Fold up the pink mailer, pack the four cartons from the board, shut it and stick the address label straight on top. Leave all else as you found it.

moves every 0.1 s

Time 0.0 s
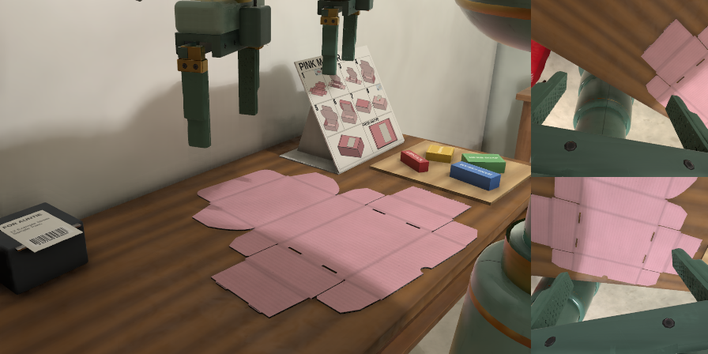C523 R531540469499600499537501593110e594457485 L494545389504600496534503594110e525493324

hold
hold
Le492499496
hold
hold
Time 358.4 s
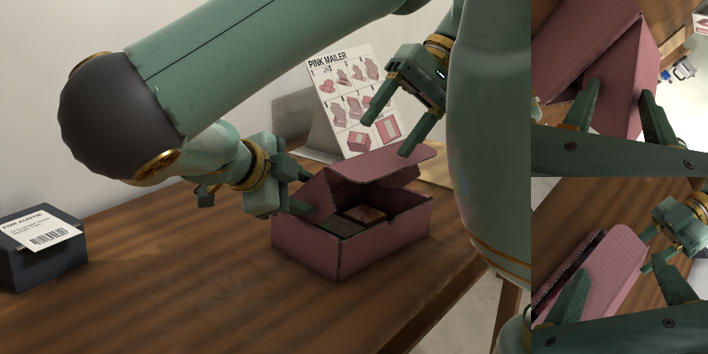C523 R545562438443575468423437488068e633522501 L521586443568552551496433574044e477528345

R488508490
R495508497
R500507501500500501497
R500507501
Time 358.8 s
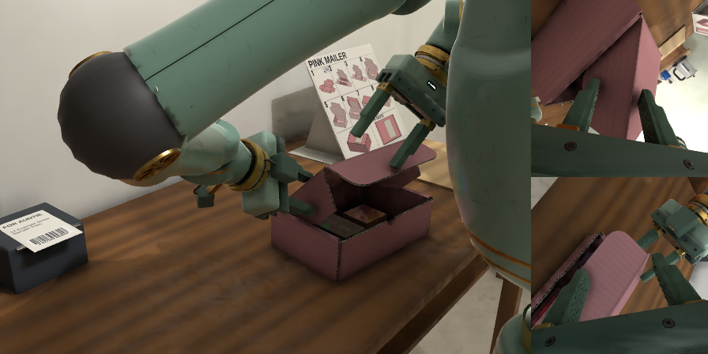C523 R543565436442575467424436488070e629525499 L521586443568553551496433574044e477528345

hold
hold
R500500500
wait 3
L492494497500502501511
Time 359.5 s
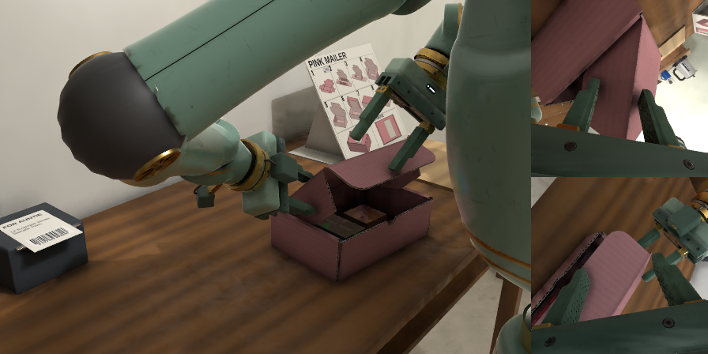C523 R542566436442575468424436488070e629526499 L521586443568553551496433574044e477528345

L484490496499505502516
L479490499498508503500
L478493503498511505500
L478495507498513506500
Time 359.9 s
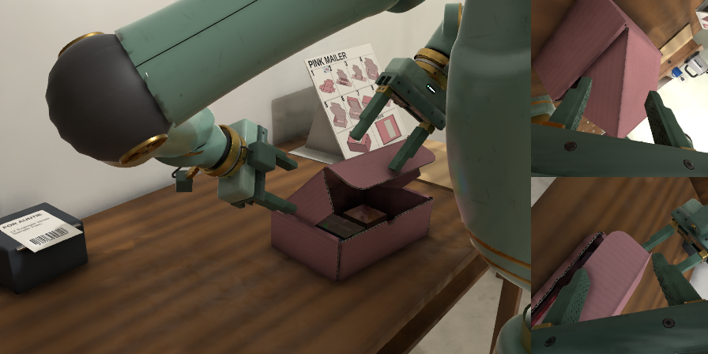C523 R542566437442575468424436488070e629526499 L513583442570557543508434575060e474525348

L480498509497515506500
L483501512497515507500
L485505514497515507503
L489509516497515507500
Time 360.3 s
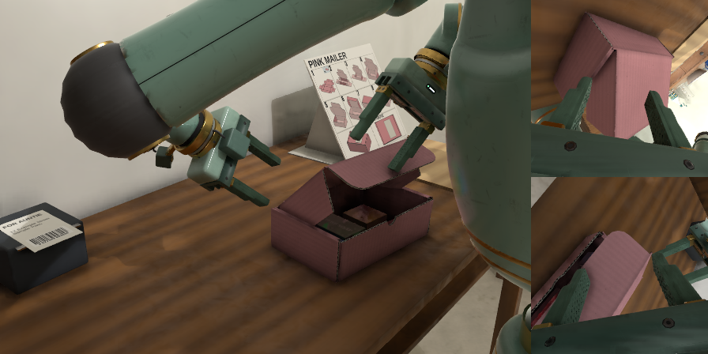C523 R542566437442575468424436488070e629526499 L506583446572565525529439573060e473529359

L492512518497516507500
L495514520497516508500
L496515520497515508500
L497515520497514507500
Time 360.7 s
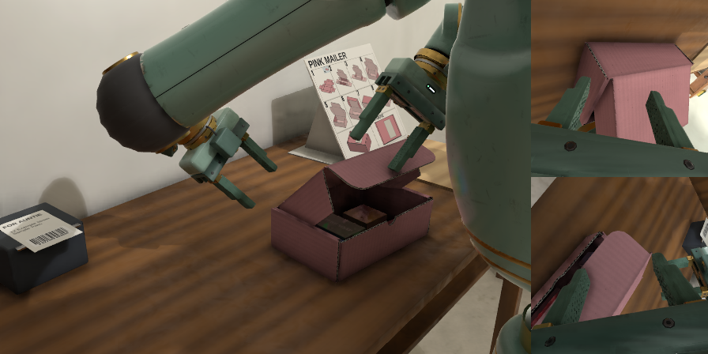C523 R542566437442575468424436488070e629526499 L503589454569572506551446566063e475534377

L498514519497513506500
L503514518498511506500
L508515516499508505500
L513515515499505503500
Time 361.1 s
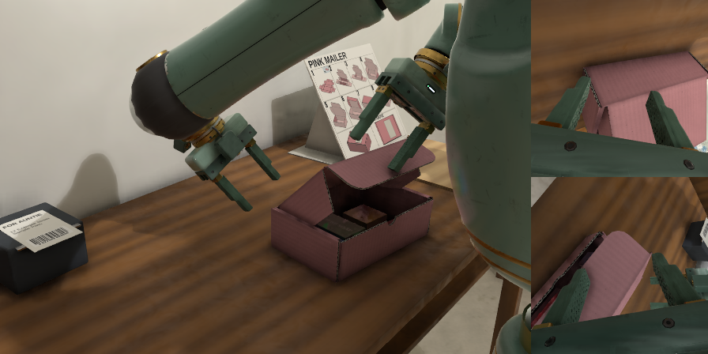C523 R542566437442575468424436488070e629526499 L504596461563577493565452559063e479536393

L517514514
L521514513500501501500
L523513511
L523512509
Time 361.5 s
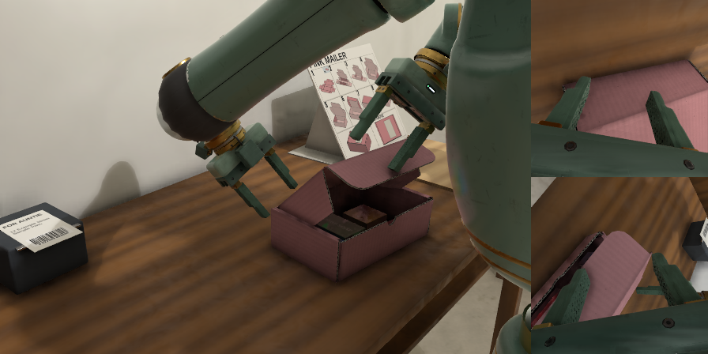C523 R542566437442575468424436488070e629526499 L512602467562578490567453557063e485539400

L524510507
L525509504
L524507501
L516504499
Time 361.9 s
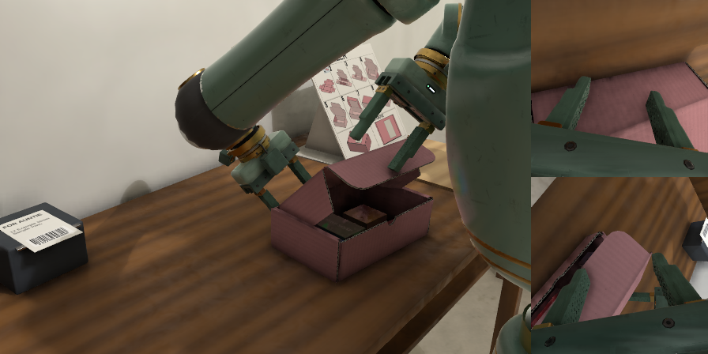C523 R542566437442575468424436488070e629526499 L522606469562578491568453557063e488543401

hold
hold
hold
R500501500
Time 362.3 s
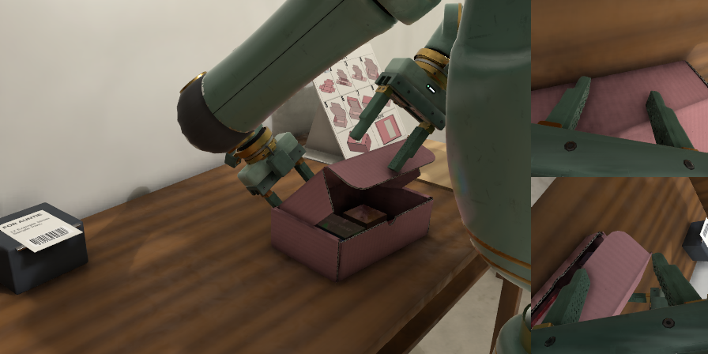C523 R542566437442575468424436488070e629526499 L524606468562578491567453557063e489543401

R500503501
R499505501
R499506502
R499506501
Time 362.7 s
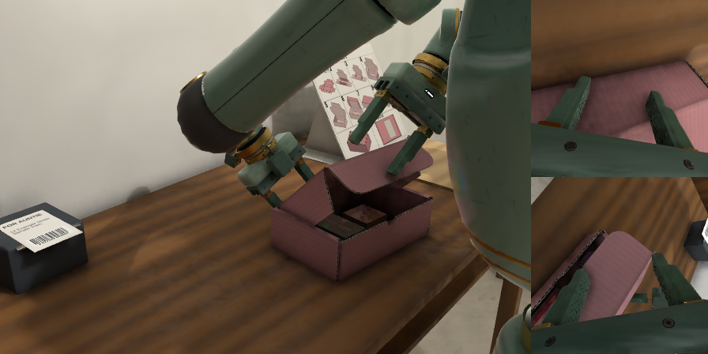C523 R542568437442575467424436488070e630527498 L524606468562578491567453557063e489543401

R499506501
R500505501
R500505501
R500506501
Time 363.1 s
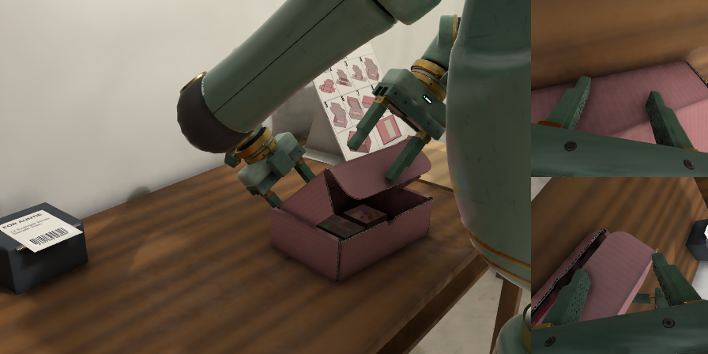C523 R542570437442575467424436488070e630528498 L524606468562578491567453557063e489543401

R499506501
R499506502
R499506502
R500506501
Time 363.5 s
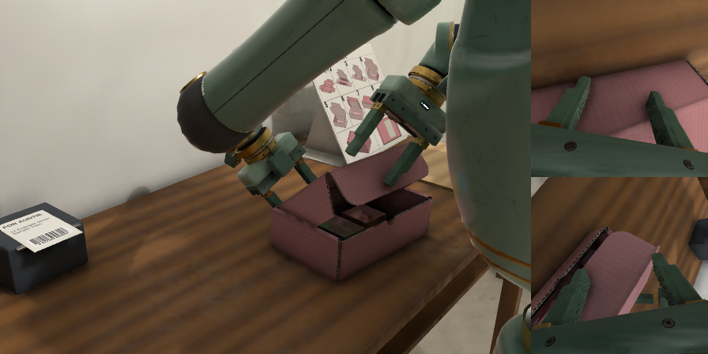C523 R541573438442575467424436488070e630529497 L524606468562578491567453557063e489543401

R500506501
R499506501
R499506502
R500506502
